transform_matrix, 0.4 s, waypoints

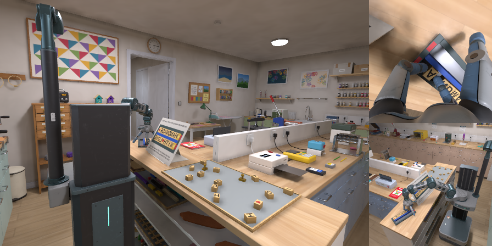R 481 -514 36, 0 0 -100, 92 -40 0, 27, tips 0 -23 158, 114 0 146, 0 24 157, -114 0 146. Base. Camera -967 186 417, 79 -60 -13, -60 -80 3
matrix: 0.402 0.916 0.004 0.481 0.916 -0.402 0.003 -0.514 0.004 0.002 -1.000 0.036; gripper: 0.027; thumb: 0.000 -0.023 0.158; index: 0.114 0.000 0.146; middle: 0.000 0.024 0.157; ring: -0.114 0.000 0.146
base: 0.000 0.000 0.000

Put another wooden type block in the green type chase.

matrix: 0.378 0.926 -0.007 0.477 0.926 -0.378 0.003 -0.510 0.000 -0.008 -1.000 0.080; gripper: 0.028; thumb: 0.000 -0.022 0.158; index: 0.124 0.000 0.138; ring: -0.124 0.000 0.138
